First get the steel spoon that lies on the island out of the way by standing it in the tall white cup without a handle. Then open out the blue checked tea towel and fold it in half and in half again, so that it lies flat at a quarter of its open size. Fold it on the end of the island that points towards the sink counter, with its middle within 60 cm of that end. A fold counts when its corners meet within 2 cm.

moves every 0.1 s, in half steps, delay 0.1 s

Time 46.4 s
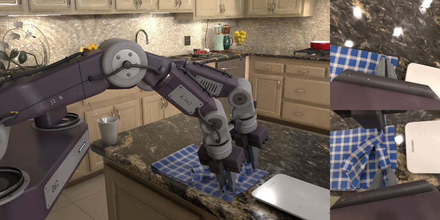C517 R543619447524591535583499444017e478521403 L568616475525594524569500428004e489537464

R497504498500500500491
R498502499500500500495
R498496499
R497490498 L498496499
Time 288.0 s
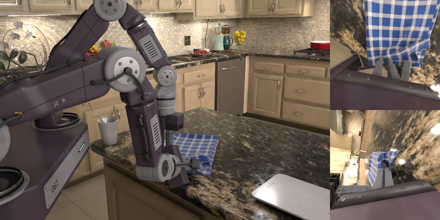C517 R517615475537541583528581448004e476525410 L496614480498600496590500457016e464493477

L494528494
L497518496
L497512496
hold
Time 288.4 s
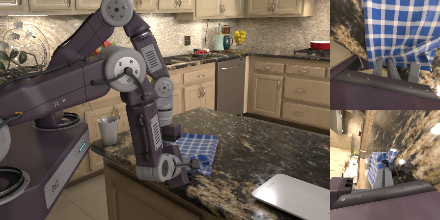C517 R517615475537541583528581448004e476525410 L495619479497600496590500457016e467495477

hold
R508498498
R515498497
R521498496
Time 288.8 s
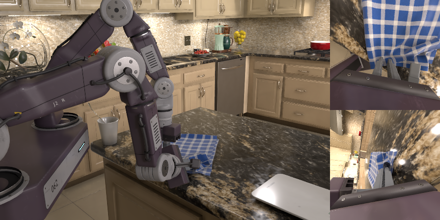C517 R518614475537541583528581448004e477526409 L495620479498600496590500457016e467495477

R526498494
R529500493
R526498494
R516496495
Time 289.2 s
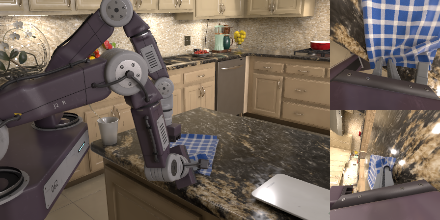C517 R523615474537541583528581448004e478527407 L495620479498600496590500457016e467495477

hold
hold
hold
R509498500
R518498501
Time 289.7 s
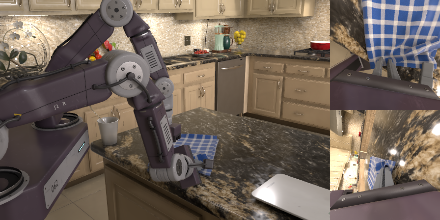C517 R525614474537541583528581448004e479528406 L495619479498600496590500457016e467495477

R523498499
R524500497
R515500497
hold
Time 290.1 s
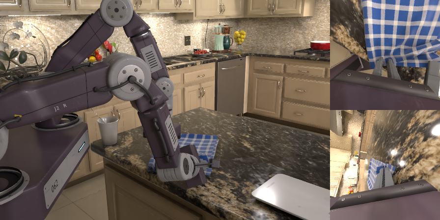C517 R530615474537541583528581448004e480530405 L495620479498600496590500457016e467495477

hold
hold
R505498498495494488500
R514498499491490479500
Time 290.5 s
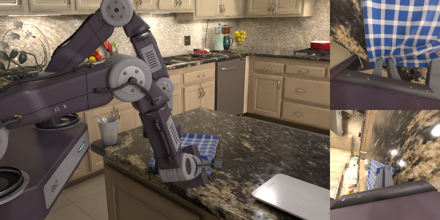C517 R531614474537541583531579448004e480530405 L495619479498600496590500457016e467495477

R518500496490488476500
R518500496489488478500
R518500496490490481500
R521498496494494483500
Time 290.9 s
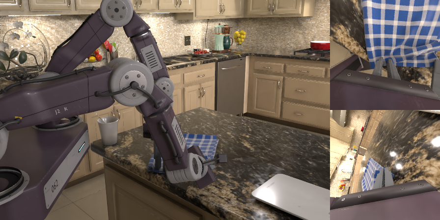C517 R535615474537541584548569445004e481532404 L495619479498600496590500457016e467495477

R521500496495496488500
R520500493497498494500
R520496493
R519492490500500500510
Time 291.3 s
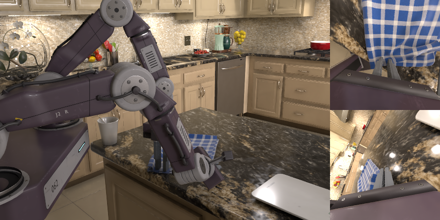C517 R540615473537541583553565445004e482534403 L495619479498600496590500457016e467495477

R510486483
R500480475
R496484482
R497492494
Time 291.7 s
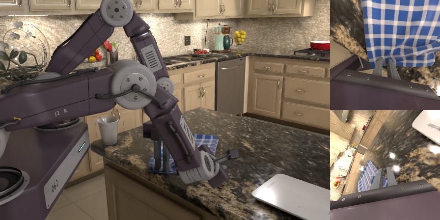C517 R541612469537541583553565445014e482531400 L495619479498600496590500457016e467495477

hold
hold
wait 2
L498492499
L498476499500504500518
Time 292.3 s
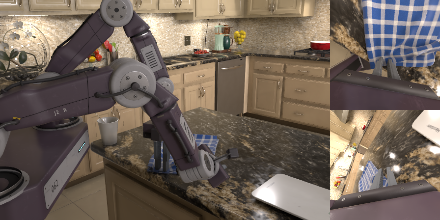C517 R541612469537541583553565445014e482531400 L495619479498600496590500457016e466495477

L502454501498518499500
L509440505497536496500
L529452509497550496500
L553474511498558495500
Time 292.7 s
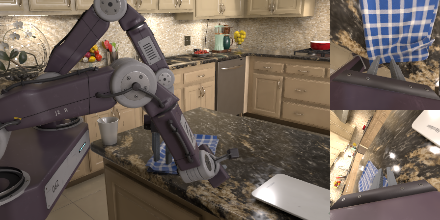C517 R541612469537541583553565445014e482531400 L497610480499600495581498442034e461490477

L567486512498562495500
L569488511497562494500
L565488511497562494500
R497498498 L563488510497562494500
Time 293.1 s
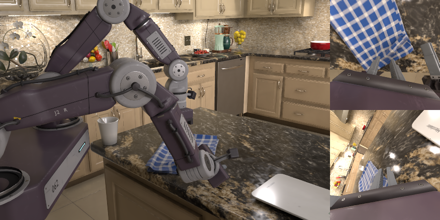C517 R541612469537541583552565445014e482531400 L511607483500600493547494412034e466495479

L563488510497562494500
L559488510498558495500
L537492507500536496500
L513496501500514496500
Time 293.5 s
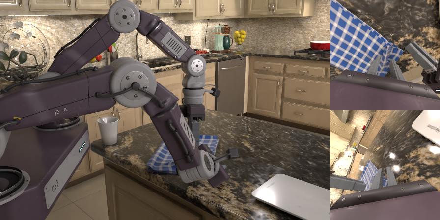C517 R541612469537541583552565445014e482531400 L524605485499600491506492401034e472502481

hold
hold
L495518497504490500500
L494540494506480501500
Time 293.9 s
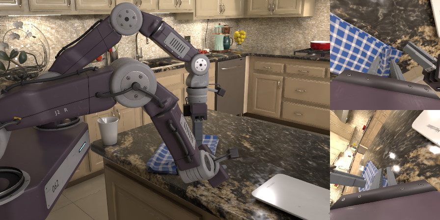C517 R541612469537541583553565445014e482531400 L525605485501600492504492400034e472502480

L494542494506482501500
L497532498503488499496
L497520498
L497510498
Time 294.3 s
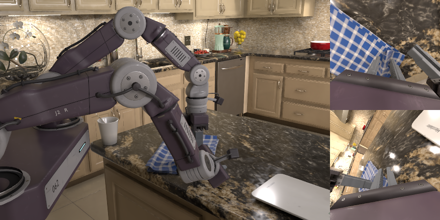C517 R541612469537541583552565445014e482531400 L524613485501600495515495401034e475505480

hold
hold
L498498499500500500490
hold
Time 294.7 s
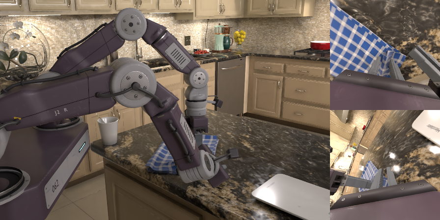C517 R541612469537541583553565445014e482531400 L524614484501600495515495401020e475505480

hold
L498498499500500500490
hold
hold
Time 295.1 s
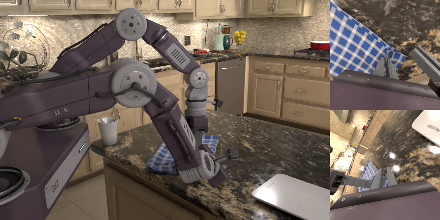C517 R541612469537541583553565445014e482531400 L524614485501600495515495401010e475505480

hold
L497498498500500500495
L497498498500500500495
hold
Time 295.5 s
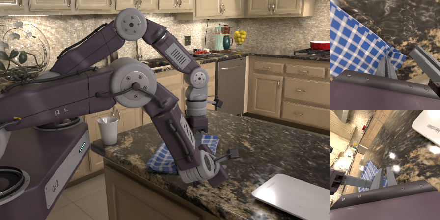C517 R541612469537541583553565445014e482531400 L524614485501600494515494401005e475505480

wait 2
L499498497501500498490
hold
L498498499
hold
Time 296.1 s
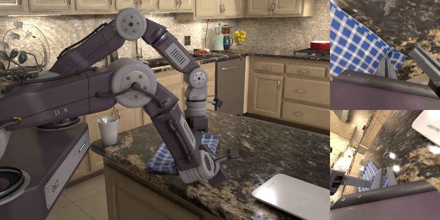C517 R541612469537541583553565445014e482531400 L524614484501600495515495401005e475505480

hold
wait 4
L498498499497500501500
L497494496488502500500
L497490496476504498500
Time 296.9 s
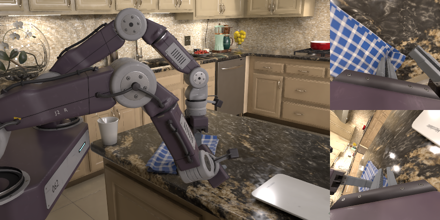C517 R541612469537541583552565445014e482531400 L524614484501600491515491401005e475505481

L497488496470506497500
L497486496468506496500
L498486495468506496500
L498486495466506495500
